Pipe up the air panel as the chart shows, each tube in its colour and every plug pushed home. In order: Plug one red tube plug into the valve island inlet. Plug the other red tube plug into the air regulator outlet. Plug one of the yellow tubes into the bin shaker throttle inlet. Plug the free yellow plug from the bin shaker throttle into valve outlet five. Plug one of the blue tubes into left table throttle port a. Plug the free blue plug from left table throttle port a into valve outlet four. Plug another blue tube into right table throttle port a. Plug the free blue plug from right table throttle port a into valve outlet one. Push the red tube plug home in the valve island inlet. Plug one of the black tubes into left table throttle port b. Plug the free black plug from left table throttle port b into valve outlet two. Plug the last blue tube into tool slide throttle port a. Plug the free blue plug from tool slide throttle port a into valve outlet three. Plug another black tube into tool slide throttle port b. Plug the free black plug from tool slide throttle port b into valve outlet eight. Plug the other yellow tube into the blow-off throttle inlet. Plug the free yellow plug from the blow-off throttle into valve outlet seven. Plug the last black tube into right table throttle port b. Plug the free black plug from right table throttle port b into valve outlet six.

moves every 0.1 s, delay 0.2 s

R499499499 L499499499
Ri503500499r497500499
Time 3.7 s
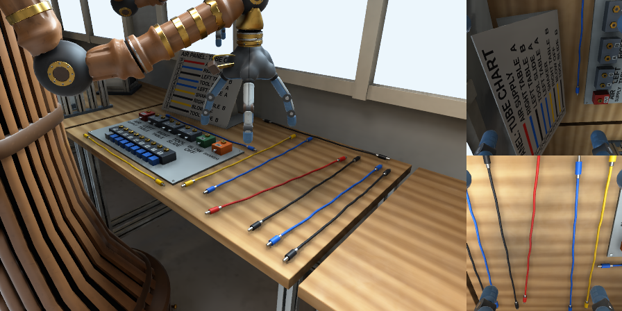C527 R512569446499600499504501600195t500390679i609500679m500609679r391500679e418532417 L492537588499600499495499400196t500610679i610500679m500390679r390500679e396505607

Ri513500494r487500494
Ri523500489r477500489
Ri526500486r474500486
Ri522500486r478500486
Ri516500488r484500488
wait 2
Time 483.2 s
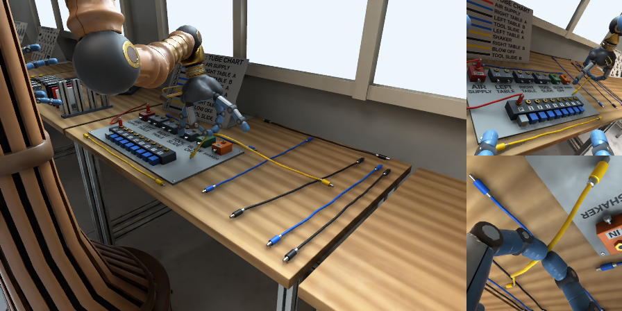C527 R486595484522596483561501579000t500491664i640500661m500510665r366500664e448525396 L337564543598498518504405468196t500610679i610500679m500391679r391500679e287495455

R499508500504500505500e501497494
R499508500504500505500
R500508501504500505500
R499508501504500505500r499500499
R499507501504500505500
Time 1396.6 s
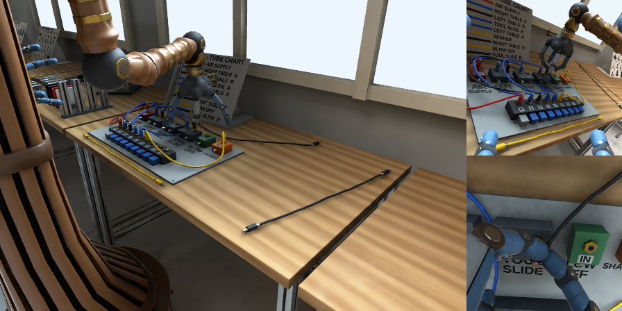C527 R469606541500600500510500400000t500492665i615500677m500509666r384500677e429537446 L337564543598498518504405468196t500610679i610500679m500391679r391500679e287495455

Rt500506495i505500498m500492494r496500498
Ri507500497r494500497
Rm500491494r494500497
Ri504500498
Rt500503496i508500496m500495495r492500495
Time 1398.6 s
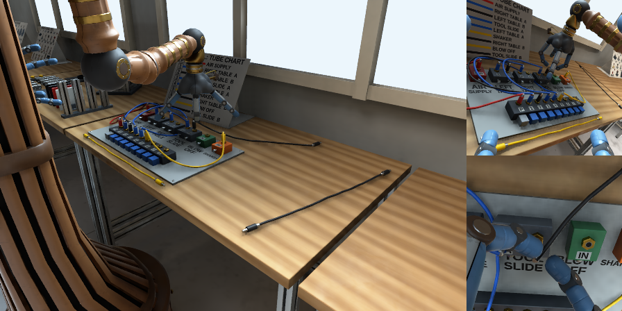C527 R469604541500600500510500400012t500484663i646500657m500516663r354500658e428537446 L337564543598498518504405468196t500610679i610500679m500391679r391500679e287495455

R500497499
hold
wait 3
R499500499t500505500m500495500
R497500499
R496499499t500505500
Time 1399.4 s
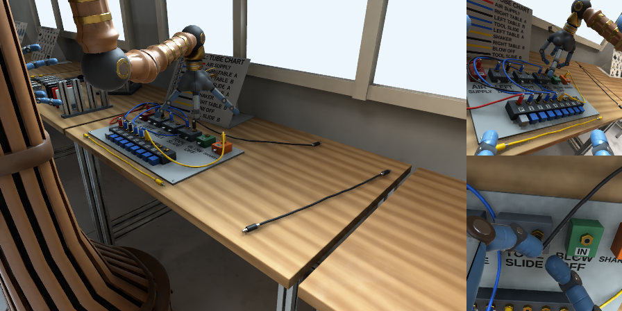C527 R469602542500600500510500400012t500484663i646500657m500516663r354500658e428537446 L337564543598498518504405468196t500610679i610500679m500391679r391500679e287495455

R496499499t500505500m500495500
R495499499t500505500m500495500
R495499500m500495500
R496499500t500501499i499500501m500497498r501500500
R498500500t500504497i495500504m500494495r504500503
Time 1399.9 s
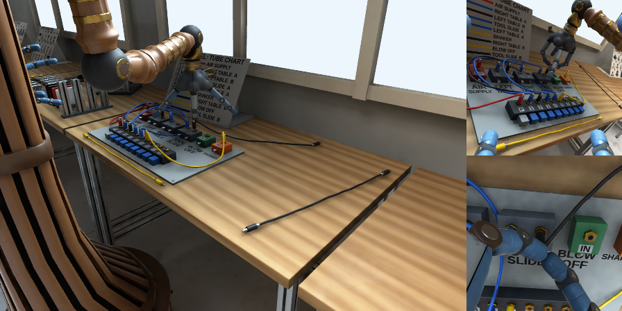C527 R467601541501600500510500400000t500492663i646500657m500509663r354500658e429537445 L337564543598498518504405468196t500610679i610500679m500391679r391500679e287495455

R499500500i492500507m500494495r507500506
Ri492500506r508500506
Ri492500506r508500506
Ri492500506r508500506
Ri492500505r508500505
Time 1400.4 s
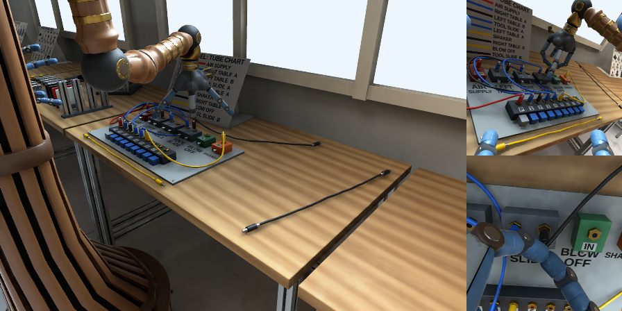C527 R466601541500600500510500400000t500493663i640500663m500508663r360500663e429537444 L337564543598498518504405468196t500610679i610500679m500391679r391500679e287495455

R501501500i492500505r508500505
R501502500i493500504r508500505
R501503500i493500504r508500505
R500503499i493500504r507500504
R500504499
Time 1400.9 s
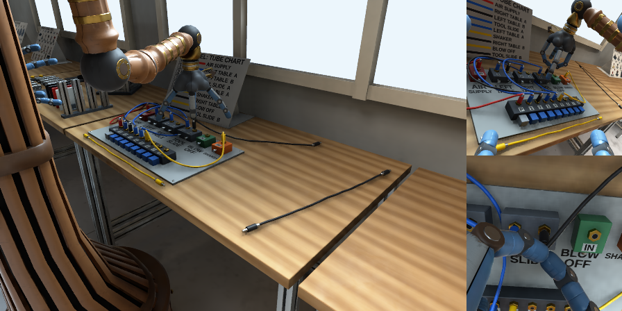C527 R466602542500600500510500400000t500493663i628500671m500508663r372500671e429537445 L337564543598498518504405468196t500610679i610500679m500391679r391500679e287495455

R500504499
R500504499
R500505499
R500506499
R501506500
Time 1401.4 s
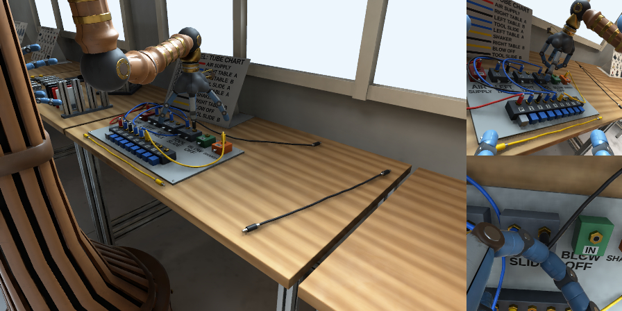C527 R466603542500600500510500400000t500493662i621500674m500508662r379500675e429537444 L337564543598498518504405468196t500610679i610500679m500391679r391500679e287495455

R501507500
R501508499
R501508499
R501507498
R500507498
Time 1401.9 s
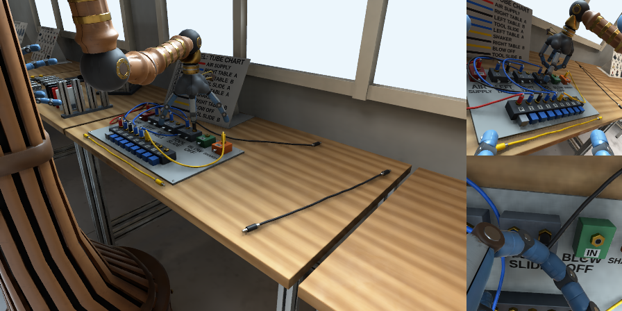C527 R466605542500600501510501400000t500494662i621500675m500508662r379500675e429537445 L337564543598498518504405468196t500610679i610500679m500391679r391500679e287495455

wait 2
R500505498
R500501499
R500497499
R500492499
R500488499
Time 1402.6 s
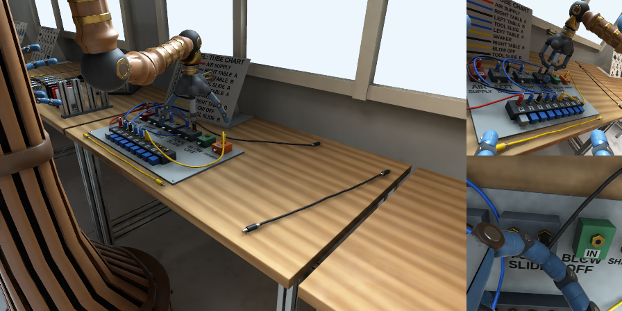C527 R466605542501600501510500400000t500494662i621500675m500508661r379500675e429537445 L337564543598498518504405468196t500610679i610500679m500391679r391500679e287495455

R501488500
R501491500
R500493500
R500496499
hold
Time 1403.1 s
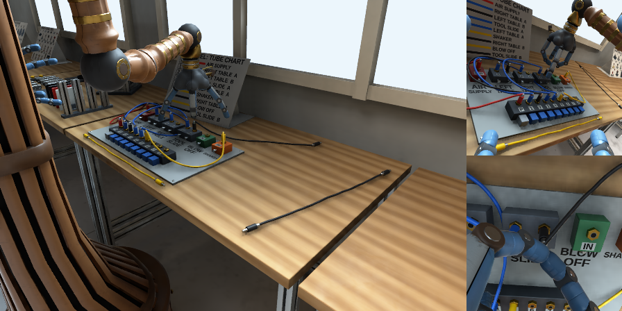C527 R466600542500600501510501401000t500493662i621500675m500508662r379500675e428537445 L337564543598498518504405468196t500610679i610500679m500391679r391500679e287495455

hold
hold
R505496496500496500500t500502498i502500499m500496497r498500499
R511491493500492500500t500497499i511500493m500502499r488500493
R518486489500487500500t500491500i521500486m500508500r481500488
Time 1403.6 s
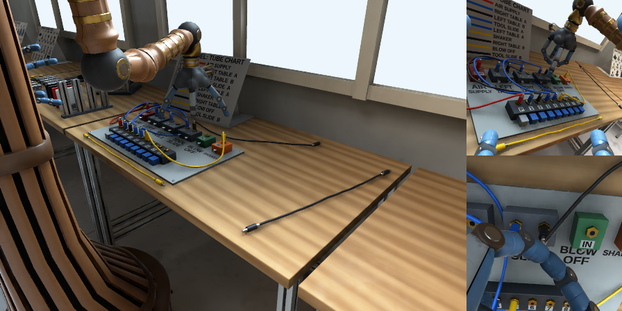C527 R466599542500600500511500401000t500493662i621500675m500508662r379500675e428537445 L337564543598498518504405468196t500610679i610500679m500391679r391500679e287495455

R522483486500484500500t500490501i522500484m500510501r478500484
R523483486500483500500t500492501
R523484488500483500500
R523487490500482500500
R522491492500482500500
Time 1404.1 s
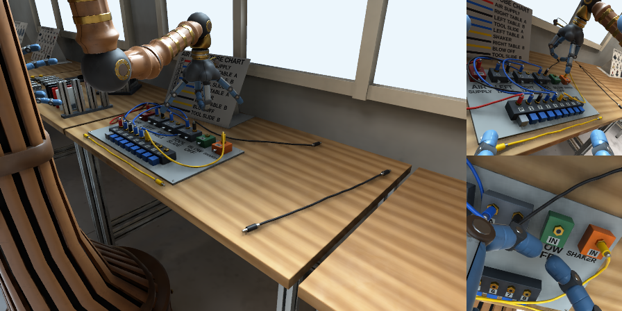C527 R476591535500600501537501407014t500483663i644500659m500517663r356500659e429537443 L337564543598498518504405468196t500610679i610500679m500391679r391500679e287495455

R522496494499483500500
R523499496499483500500
R523500498500483499500
R523501498500483499500
R523501498500483499500e496498519
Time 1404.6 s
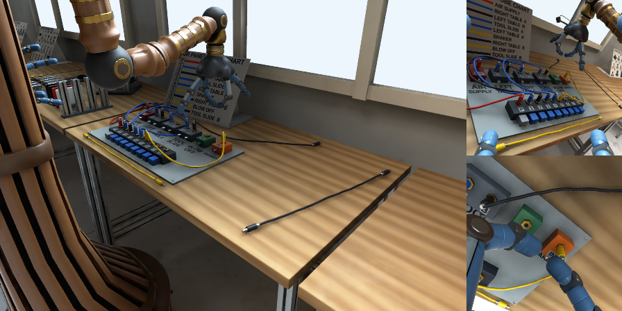C527 R489587531499600501566501425016t500482663i646500657m500518663r354500657e429537448 L337564543598498518504405468196t500610679i610500679m500391679r391500679e287495455

R523501497500483499500
R522502499500482500500
R524503498500483500500
R523503498500483499500
R523503498500482499500
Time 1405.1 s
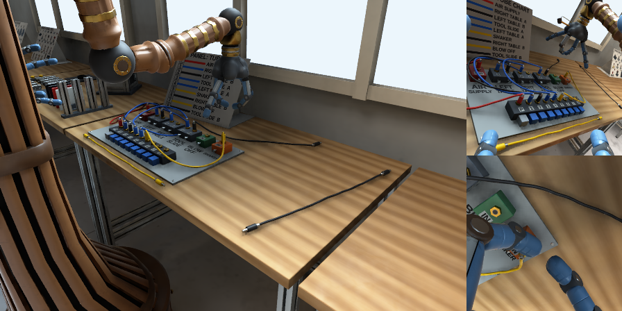C527 R501588530499600501587502451016t500482663i646500657m500518663r354500657e428536458 L337564543598498518504405468196t500610679i610500679m500391679r391500679e287495455

R523503499500482499500
R523503499500483499500
R523504498500483499500
R523504498500483499500
R523505498500483499500
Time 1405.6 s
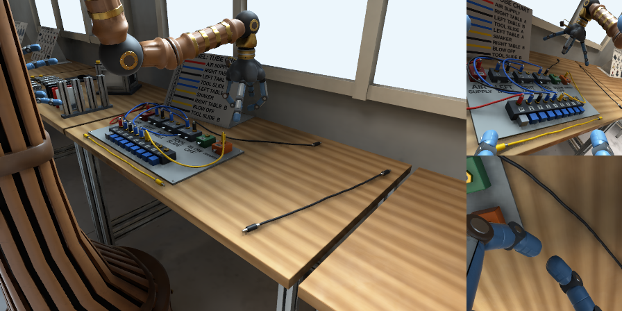C527 R514591529499600501598502482016t500482663i646500657m500518663r354500657e431533469 L337564543598498518504405468196t500610679i610500679m500391679r391500679e287495455

R522505499500483499500
R522504498500483499500
R522504498500483499500
R523505498500483499500
R524505498501483499500
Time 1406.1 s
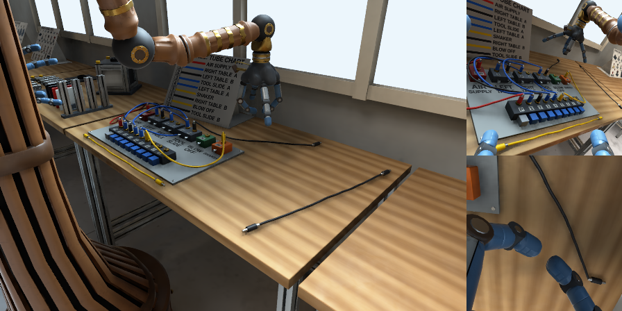C527 R526593528499600500599501516016t500482663i646500657m500518663r354500657e437530476 L337564544598498518504405468196t500610679i610500679m500391679r391500679e287495455

R524506498501483499500
R525507497500483499500
R526508497500483499500
R528509497500483499500
R527509498500483499500
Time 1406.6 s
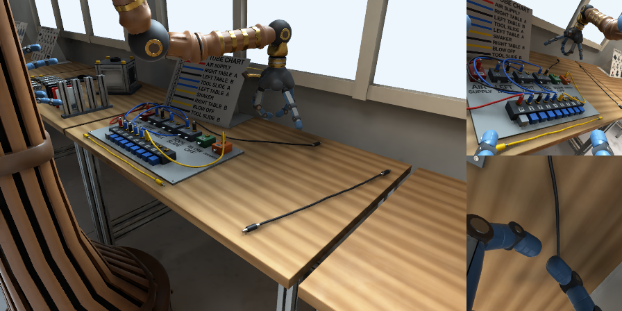C527 R540597527499600500588501547016t500482663i646500657m500518663r354500657e446526482 L337564544598498518504405468196t500610679i610500679m500391679r391500679e287495455

R525509497500483499500
R524510497501483499500
R524511498501483499500
R523511498500483500500
R520511498500483499500
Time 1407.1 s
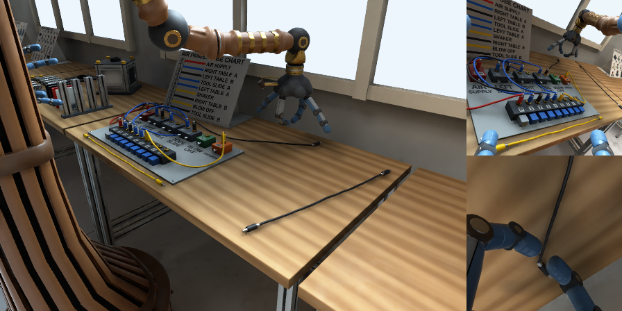C527 R555603526499600500568501574016t500482663i646500657m500518663r354500657e459521486 L337564544598498518504405468196t500610679i610500679m500391679r391500679e287495455

R518511498500484499500
R515512499500486499500
R513512500501490499500
R511513499501493499500
R510512499500495499500
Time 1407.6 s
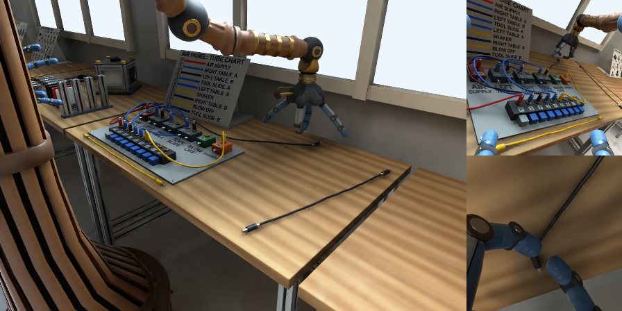C527 R566610525499600499543501590016t500482663i646500657m500518663r354500657e472514487 L337564543598498518504405468196t500610679i610500679m500391679r391500679e287495455

R509511500500495499500
R506509499500496500500
R503507499500497500500
hold
hold
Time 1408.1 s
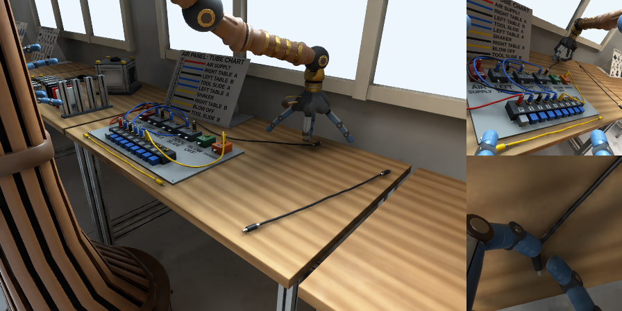C527 R571617525499600499534501594016t500482663i646500657m500518663r354500657e482508487 L337564543598498518504405468196t500610679i610500679m500391679r391500679e287495455

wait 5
R499499500
hold
hold
hold
R499501500
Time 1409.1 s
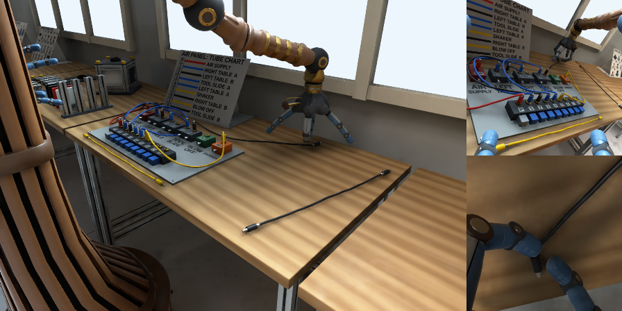C527 R571618525499600499533501594016t500482663i646500657m500518663r354500657e483507487 L337564543598498518504405468196t500610679i610500679m500391679r391500679e287495455

R499503499
R499505499
R499506499
R499505499
R499505498
R499504498
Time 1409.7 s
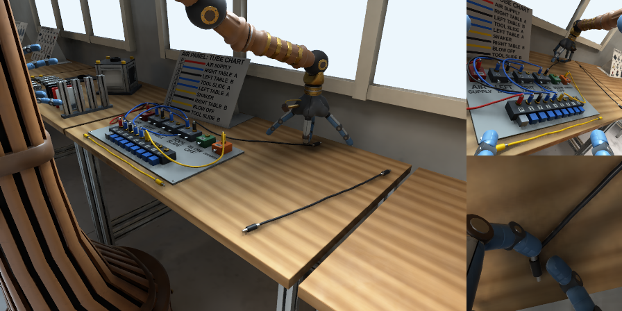C527 R571620525499600499533501594016t500482663i646500657m500518663r354500657e485506487 L337564543598498518504405468196t500610679i610500679m500391679r391500679e287495455

R499503498
R500503499
R499502499
R499501500
hold
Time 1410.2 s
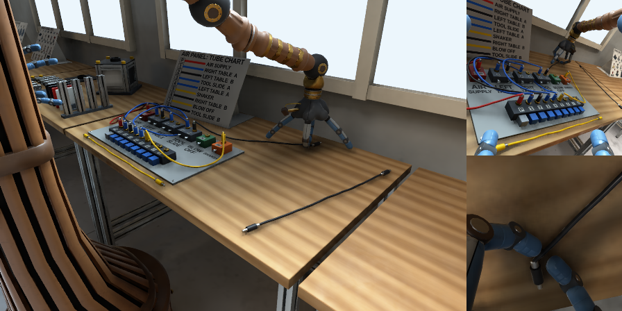C527 R571623525499600499533501594016t500482663i646500657m500518663r354500657e488504486 L337564543598498518504405468196t500610679i610500679m500391679r391500679e287495455

hold
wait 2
Rt500505500m500495500
hold
Rt500505500m500495500
Rt500505500m500494499
